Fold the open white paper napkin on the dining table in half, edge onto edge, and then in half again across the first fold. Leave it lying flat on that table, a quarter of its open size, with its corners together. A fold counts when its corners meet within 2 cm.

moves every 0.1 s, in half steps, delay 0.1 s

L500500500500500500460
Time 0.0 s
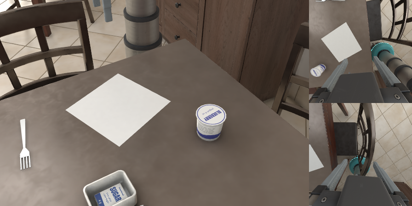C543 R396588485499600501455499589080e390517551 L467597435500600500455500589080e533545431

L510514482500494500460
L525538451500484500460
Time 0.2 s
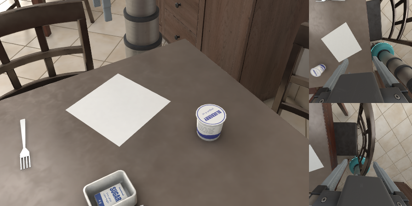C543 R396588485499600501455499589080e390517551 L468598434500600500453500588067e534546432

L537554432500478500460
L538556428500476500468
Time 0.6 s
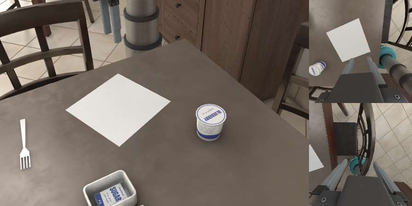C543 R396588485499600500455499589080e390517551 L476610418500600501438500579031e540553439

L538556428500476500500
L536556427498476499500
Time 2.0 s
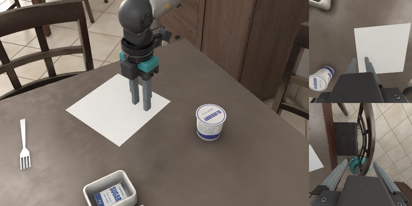C543 R396588485499600501455499589080e390517551 L492639391500600500422500562026e535560440

L503544497
L501532498
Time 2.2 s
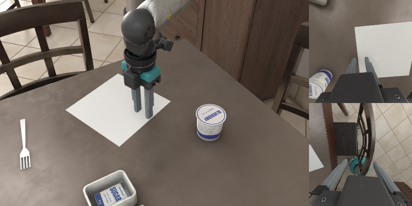C543 R396588485499600501455499589080e390517551 L493644391500600500422500562026e533562440

L501528498
L500526500
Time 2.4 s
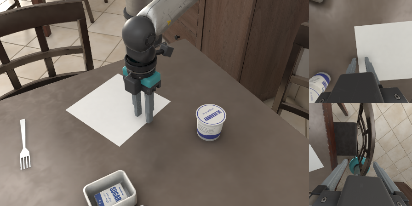C543 R396588485499600501455499589080e390517551 L493647391500600500422500562026e531564441

L500514500
hold
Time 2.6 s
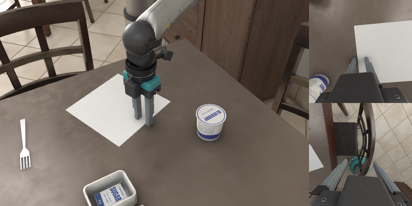C543 R396587485499600500455499589080e390517551 L493649391500600500422500563026e531564441

hold
L499506504500500500492
L496504507500500500484
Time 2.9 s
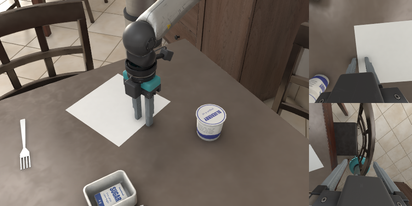C543 R396588485499600500455499589080e390517551 L492649391499600500422500563023e531564441

L494504507
L494504507501500498493
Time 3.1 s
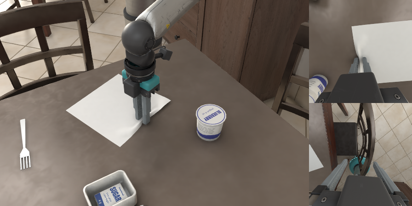C543 R396588485499600501455499589080e390517551 L492648391500600500422500563010e531565441

L496504507501500498495
L499504504
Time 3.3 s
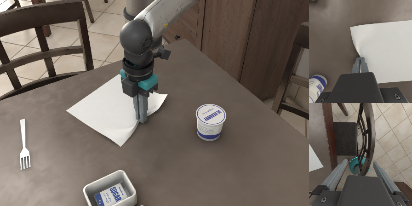C543 R396588485499600501455499589080e390517551 L491648392500600500422500563002e530565441

L499504504
hold
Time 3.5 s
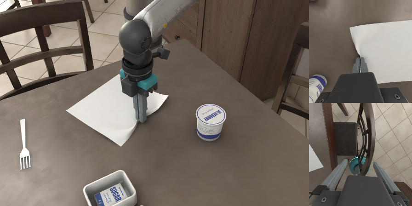C543 R396588485499600501455499589080e390517551 L491648392500600500422500563002e530565441

L496504505
hold
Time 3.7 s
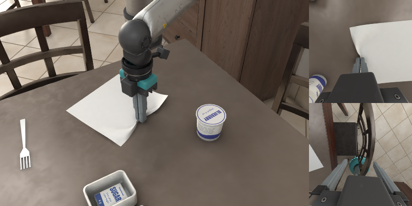C543 R396588485499600501455499589080e390517551 L491648392500600500422500563002e530565441

L499496504
L498488506
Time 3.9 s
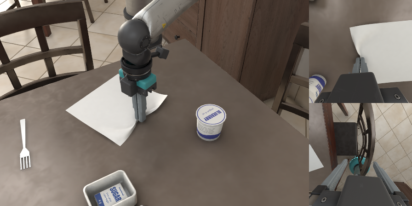C543 R396588485499600501455499589080e390517551 L490648393500600500422500563002e530565441

L494478505
L492474506
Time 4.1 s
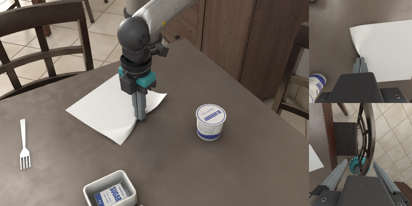C543 R396588485499600501455499589080e390517551 L490646393500600500422500563002e532564441

L495482503
hold
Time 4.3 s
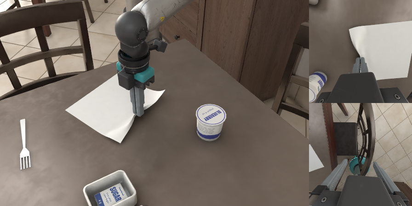C543 R396588485499600501455499589080e390517551 L489644394500600500422500563002e532563441

hold
hold
hold
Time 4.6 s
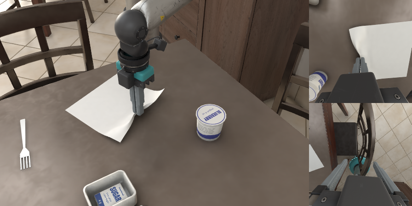C543 R396588485499600501455499589080e390517551 L489644393500600500422500563002e532563441

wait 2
L484484518478500470500
L465470533453500440500
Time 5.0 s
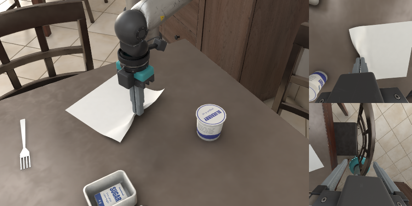C543 R396587485499600501455499589080e390517551 L488643395509599495423510563002e531563440

L442468547445498433500
L427474555449496439500
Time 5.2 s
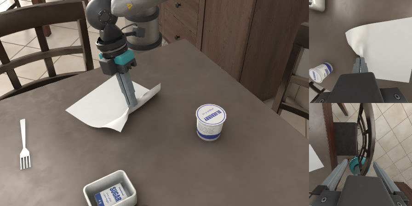C543 R396588485499600501455499589080e390517551 L482639400534591475429542557002e523567439

L418482563454498444500
L416510563467498459500
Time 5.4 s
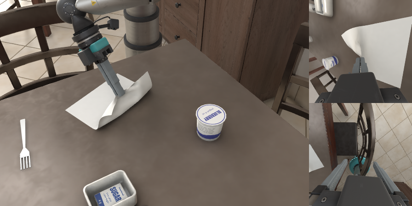C543 R396588485499600501455499589080e390517551 L473637407552576460440565547002e507575442

L418540563478498470500
L428548558484500478500
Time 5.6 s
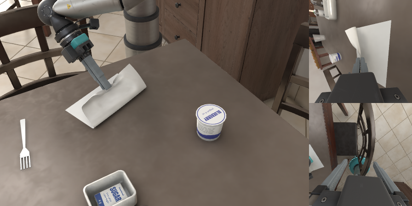C543 R396588485499600501455499589080e390517551 L464641414560565454448576540002e491580449

L457532533491502489500
L486518512
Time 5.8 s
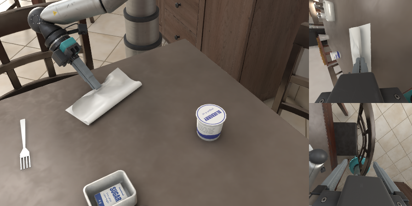C543 R396588485499600501455499589080e390517551 L458645418563560451453580537002e482582454

L501510502
hold
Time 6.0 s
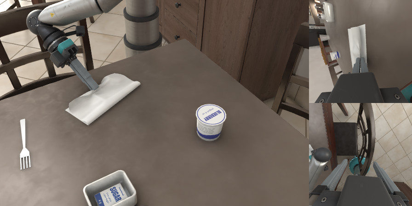C543 R396587485499600501455499589080e390517551 L458645418563560451453580537002e481582455

hold
L500502500
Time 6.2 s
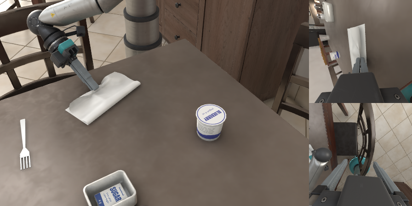C543 R396588485499600501455499589080e390517551 L458645418563560451453580537002e481582455

hold
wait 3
L500498500500500500512
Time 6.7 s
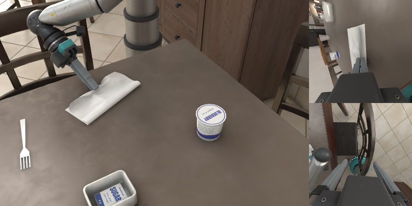C543 R396588485499600501455499589080e390517551 L458645418563560451453580537002e481582455

L500494500502500501500
L494490505505500506500
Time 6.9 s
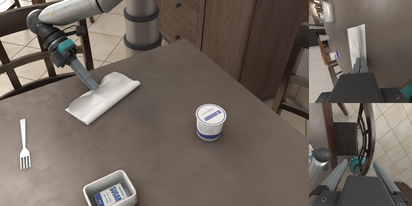C543 R396588485499600501455499589080e390517551 L458645418563560451452580537010e482582455

L486490512507500511500
L478482516512500516500
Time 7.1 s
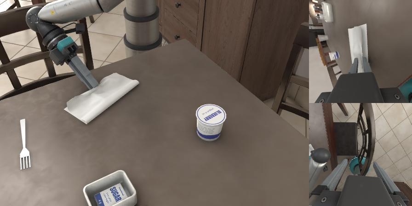C543 R396588485499600501455499589080e390518551 L456644420561564453449577539014e483582454

L474474517516498522500e519482464
L481474513510486522500e508462444
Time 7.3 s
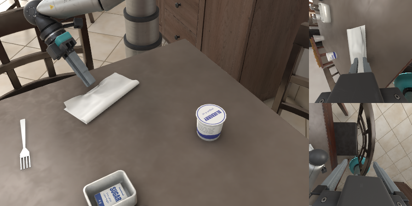C543 R396588485499600501455499589080e390518551 L453641422555572457443570544014e486581451

L490474505503474518520e501460448
L494476498499468516500e500470465
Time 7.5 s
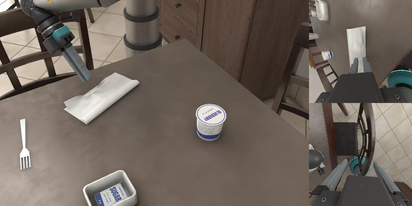C543 R396588485499600501455499589080e390518551 L452638422554576463435565539020e486576445

L495476494499468516500e504478474
L495478490499468518500e508484481
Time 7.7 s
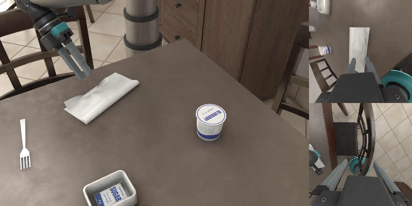C543 R396588485499600501455499589080e390518551 L452636422553579469426561530034e486574442

L496480486497468518500e508488486
L496484486497468516500
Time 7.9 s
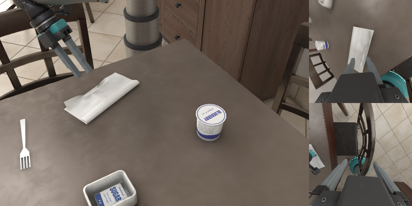C543 R396587485499600501455499589080e390517551 L451633420551582474419556519034e487572440

L496486484499470516500
L498486480499470518500
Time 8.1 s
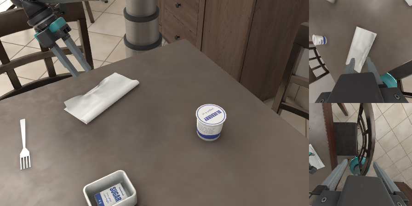C543 R396588485499600500455499589080e390517551 L451632419548585480414550509034e488572439

L496486478497470518500
L496488478497468516500
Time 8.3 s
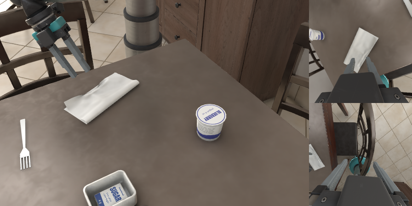C543 R396588485499600501455499589080e390517551 L450630416544588484410544499034e490571439

L498492479499468516500
L499494477497468516500
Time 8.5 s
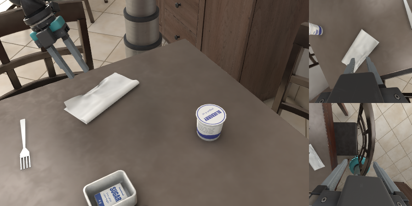C543 R396588485499600501455499589080e390517551 L450629414540591489409539487034e491570438

L499494477497470516500
L497494476497470518500
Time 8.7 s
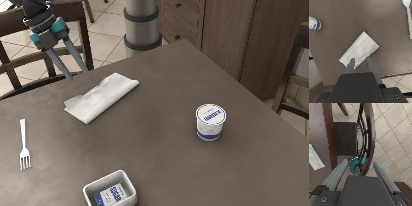C543 R396588485499600501455499589080e390517551 L450629411536593492409533476034e492570437

L497496474497470518500
L499500477499470518500
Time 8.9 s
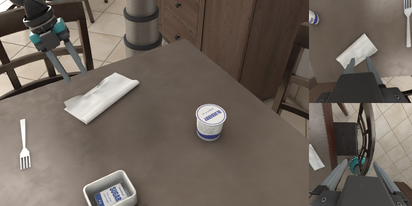C543 R396588485499600501455499589080e390517551 L449628409530595495410526465034e494570437

L498502479499468518500
L499502481497468516500
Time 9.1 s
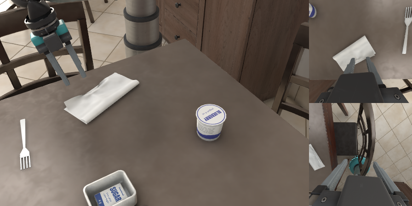C543 R396588485499600501455499589080e390517551 L449628406524597498414520454034e496570437

L499502483497470516500
L498504485497470518500
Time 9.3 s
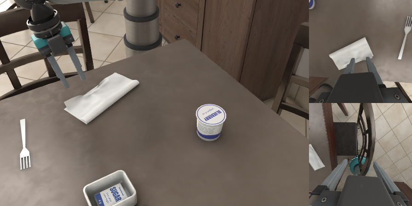C543 R396588485499600501455499589080e390517551 L449629404518598500419515444034e498570437

L498506485497470518500
L501510490499470516500
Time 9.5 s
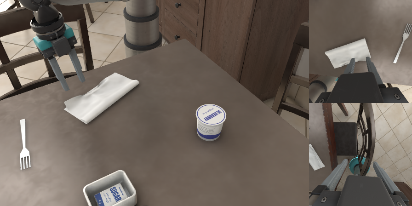C543 R396588485499600501455499589080e390517551 L449629403511599500425508435034e500571438

L500510492499470516500
L499508496498476514500
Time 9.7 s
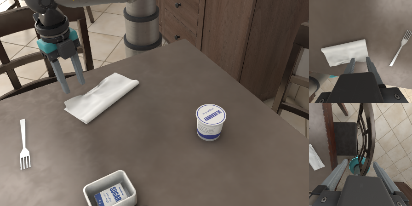C543 R396588485499600501455499589080e390517551 L449631402505600501433504426034e502572439

L499506498497484510500
L500504500498492506500
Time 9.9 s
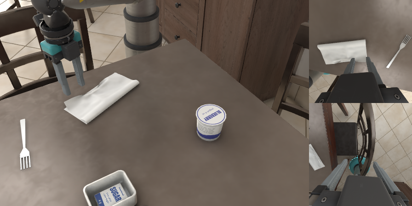C543 R396588485499600501455499589080e390517551 L449631402501600500438501422034e504573440

hold
hold
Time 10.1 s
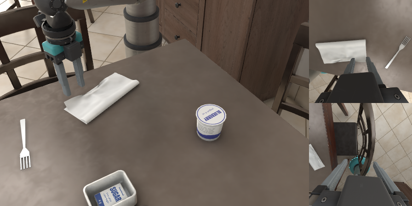C543 R396588485499600501455499589080e390517551 L449631402500600500439500421034e504574441

hold
L490522497502500499500
